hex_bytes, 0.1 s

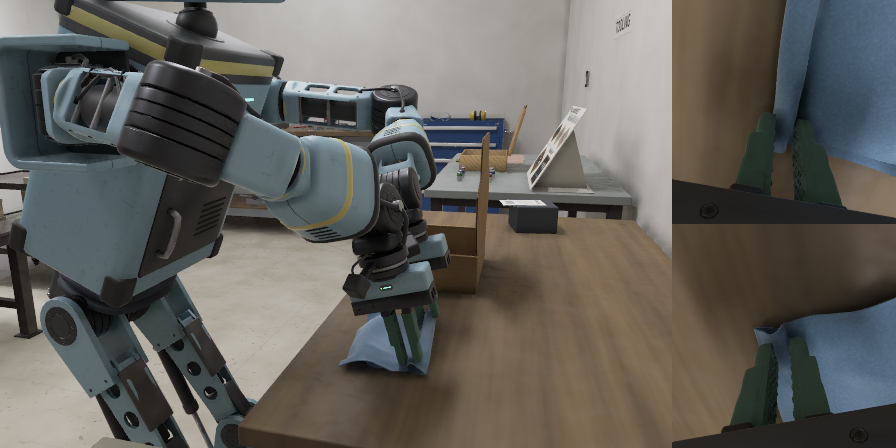R 98 355 711, 26 96 -8, -92 27 30, 11. L 149 356 867, 25 96 -8, -92 26 30, 14. Base. Camera 378, 0 23 97, 100 1 0

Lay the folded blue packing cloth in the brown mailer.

7FE81C7FE7F78017FFEED7FF8228007F58037FEEAF800800800
